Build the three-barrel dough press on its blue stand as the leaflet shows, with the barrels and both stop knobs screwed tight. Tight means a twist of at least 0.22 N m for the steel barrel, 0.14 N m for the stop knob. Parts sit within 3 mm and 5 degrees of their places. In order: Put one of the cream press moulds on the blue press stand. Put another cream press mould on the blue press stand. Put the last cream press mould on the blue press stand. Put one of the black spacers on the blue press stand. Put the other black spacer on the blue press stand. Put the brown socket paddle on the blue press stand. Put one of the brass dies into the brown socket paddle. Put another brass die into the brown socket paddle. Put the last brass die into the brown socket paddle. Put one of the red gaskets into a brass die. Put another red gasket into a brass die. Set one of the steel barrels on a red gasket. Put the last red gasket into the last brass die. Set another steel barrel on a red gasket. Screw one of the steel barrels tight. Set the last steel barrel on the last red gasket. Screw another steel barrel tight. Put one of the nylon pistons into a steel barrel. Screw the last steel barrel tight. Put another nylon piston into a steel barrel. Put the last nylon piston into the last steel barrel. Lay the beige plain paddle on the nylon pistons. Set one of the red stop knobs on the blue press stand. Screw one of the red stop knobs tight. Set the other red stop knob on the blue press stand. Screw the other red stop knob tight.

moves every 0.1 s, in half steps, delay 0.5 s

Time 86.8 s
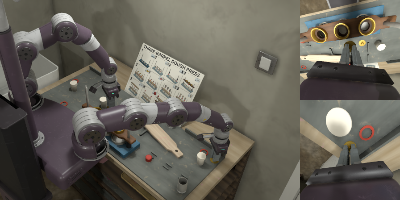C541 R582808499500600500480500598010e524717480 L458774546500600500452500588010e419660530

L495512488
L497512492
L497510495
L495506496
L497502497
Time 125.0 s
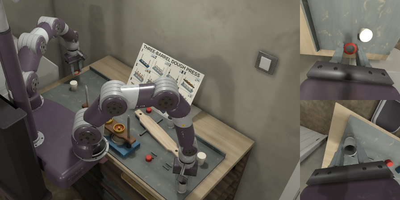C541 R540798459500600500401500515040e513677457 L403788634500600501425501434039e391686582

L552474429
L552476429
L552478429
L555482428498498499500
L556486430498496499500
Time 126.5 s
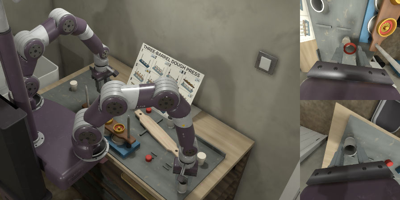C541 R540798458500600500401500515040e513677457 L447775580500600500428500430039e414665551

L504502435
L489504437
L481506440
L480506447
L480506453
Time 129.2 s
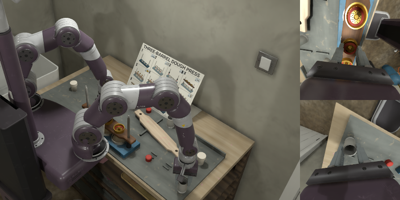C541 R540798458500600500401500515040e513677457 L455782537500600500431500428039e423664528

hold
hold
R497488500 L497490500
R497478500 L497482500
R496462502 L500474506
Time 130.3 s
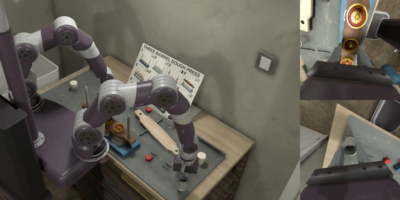C541 R540793459501600500401501515040e511673457 L456779538500600500431500428048e421662528

R465478555500462503500 L542496574503494500500
R465476555500462503500 L540502570503484500500
R467476553500462500500 L538508566501474498500
R465478555502462501500 L535512563501468498500
R467476556502462501500 L534514559501468498500
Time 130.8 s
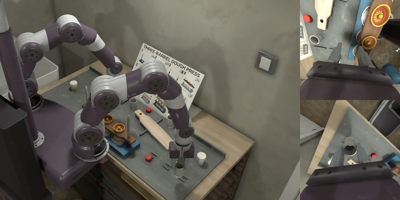C541 R535782468501600500400501492040e503663462 L465775554500600499432499427050e423664535

R465476555502462501500 L532514555501470498500
R465476555500462500500 L530514550501472498500
R465478555500464500500 L524518542501478498500
R464478553502464501500 L518524531501484498500
R464482551502462501500 L511532521503490497500
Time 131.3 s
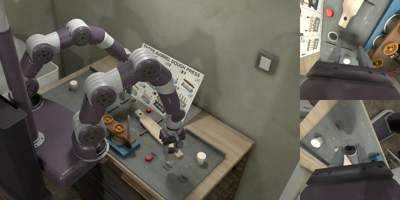C541 R526776483500600499409500458040e495658471 L476777573499600499448499415050e430673545

R465486546502462501500 L506536511501494498500
R466488545502462501500 L503534505
R467490543502462501500 L502530504
R469492542501462498500 L500524503
R469492542501462498500 L499518502
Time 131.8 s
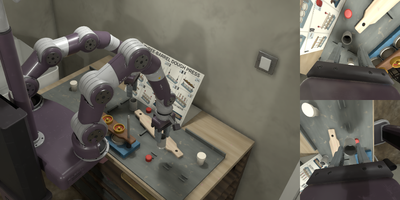C541 R517771498500600499429500429040e487654478 L483782584499600499467499406050e434685552

R466492542502462501500 L500512500501500498500
R466492542502462501500 L498508499
R469492542500462500500
R467490543500462500500
R467492543502462501500
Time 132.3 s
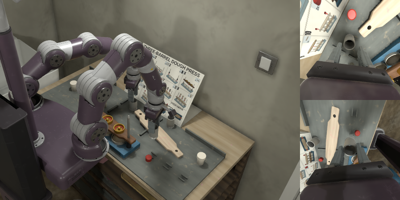C541 R508769511501600499462500408040e480652484 L484791586500600499468499405050e437694555

R467492540502464501500
R467492538502464501500
R465492533500462500500
R463494521500462500500
R462496510502462501500
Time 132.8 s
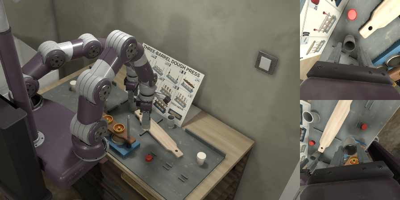C541 R499767522500600500497500400040e475653490 L484793586500600500468500405050e437694555

R462496501502464501500
R461498495500464500500
R461498495500466500500
R464498495500468500500
R467498495502470501500
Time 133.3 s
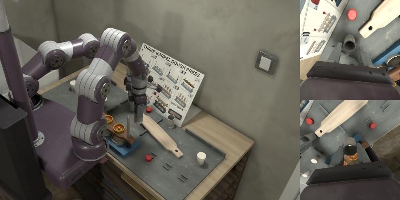C541 R490766529500600500532500405040e470652493 L484793586500600500468500405050e437694555

R470498495502472501500
R471496496500474500500
R473496497500476500500
R474500496499478502500
R477502493499480502500
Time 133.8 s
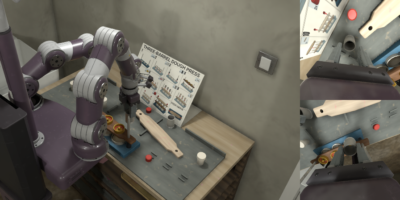C541 R480766528500600500560500420040e465651492 L484792586500600500468500405050e437694555

R480502493500484500500
R482504490501486498500
R485506490500486500500
R486506488500488500500
R489508488500492500500
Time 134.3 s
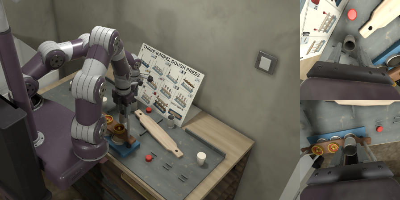C541 R474766528500600500575500434040e462650492 L484792586500600500468500405050e437694555

R492508488500494500500
R494506489
R495502493500498500500
hold
hold
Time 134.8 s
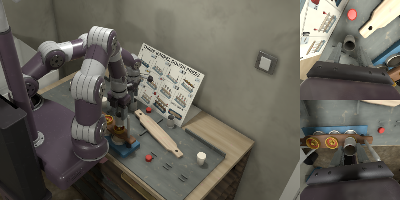C541 R470768525501600500583500444040e460650492 L484792586500600500468500405050e437694555

hold
hold
hold
R500498497
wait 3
R498500496 L498500499
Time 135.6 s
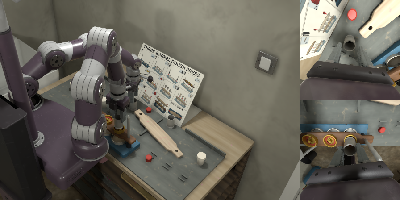C541 R469770524500600500584500446040e460651492 L484793586500600500468500405050e437694555

L498504499
R500502497502500501500 L500510500
R501504498 L500514500
R500504500 L498516499
R498504499 L498514499
R497504497 L498512499
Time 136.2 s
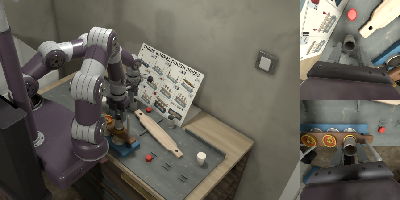C541 R470770523500600500584500446040e460651492 L484793586500600500468500405050e437695555

L498508499
R498500496500498500500 L500504500
L500502500
L498502499
hold
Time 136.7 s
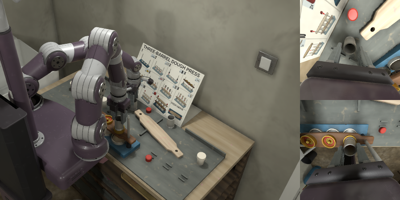C541 R470772523500600501584500446040e461652493 L484797586500600500468500405050e438698555

hold
L500498497502500501486
hold
hold
hold
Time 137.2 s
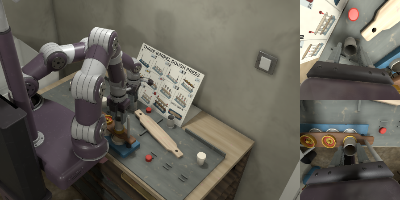C541 R470772523500600501584500446040e461652493 L484799587500600500468500405050e438700555

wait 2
R500500497500512500500
R498500499500528500500
R498500499500548500500
R498502499500568500500
R498502499500586500500
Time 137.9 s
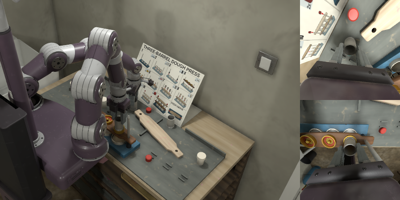C541 R470772523500600501584500446040e461652493 L484799586500600500468500405040e438700555

R498502499500596500500
R498502499500600500500
R498500499500600500500
R498500499500600500500
R498500499499600502500
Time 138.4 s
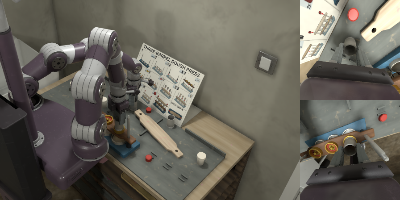C541 R470772523500600500547500412040e461652493 L485799586499600500468500405040e438700555

R498500499500600500500
R498500499500600500500
R498500499502600501500
R498500499502600501500
R498500499500600500500
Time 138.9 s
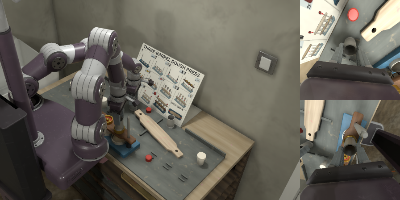C541 R470772523500600500456500410040e461652493 L485799586499600500468500405040e438700555

R498500499500600500500
R498500499500600500500
R498500499500600500500
R498500499502600501500
R498500499502600501500
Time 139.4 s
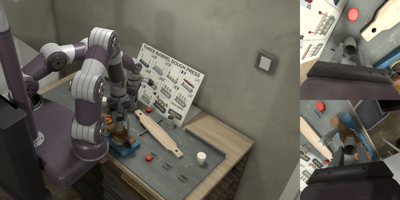C541 R470772523500600500403500474040e461652493 L485799586500600500468500405040e438700555

R498500499502600501500
R498500499502602501500
R498500499502600501500
R498500499502600501500
R500502497502600501500
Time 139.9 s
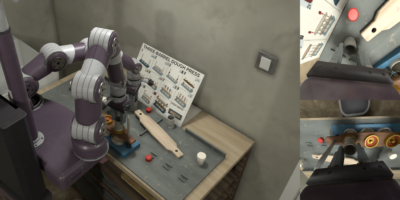C541 R470772523500600500429500571040e461652493 L485799586500600500468500405040e438700555

R500502497500600500500
R500502497500600500500
R500502497500600500500
R500500497500600500500
R500500497500598500500
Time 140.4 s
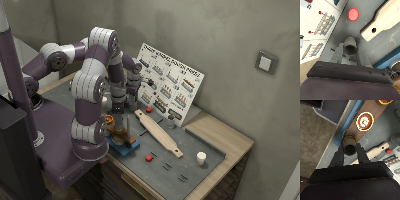C541 R470772523500600500507500600040e461652493 L485799586500600500468500405040e438700555

R500500497500590500500
R500500497500578500500
R500500497500556500500
R500500497500536500500
R500500497500518500500
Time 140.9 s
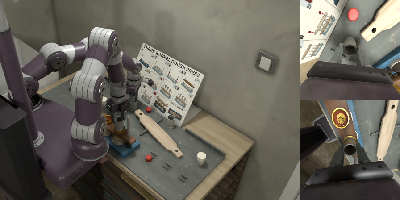C541 R470772523500600500590500545040e461652494 L484799586500600500468500405040e438700555

hold
hold
R500502497500498500515
R500502497500498500507
R498500499500498500500
